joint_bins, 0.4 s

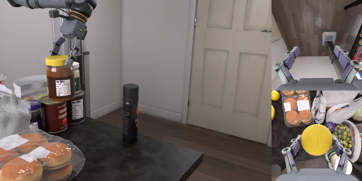R joints -11 46 106 17 -100 109, 364 -502 273, -8 -49 -87, -98 17 -1, 88. L joints -2 134 119 129 -69 22, 402 336 579, 0 0 -100, 0 -100 0, 106. Torso joints 940. Camera 1094 -1149 472, -53 80 -30, 83 56 2

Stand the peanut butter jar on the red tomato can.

92 146 153 146 130 179 182 128 128 128 128 128 128 255 128
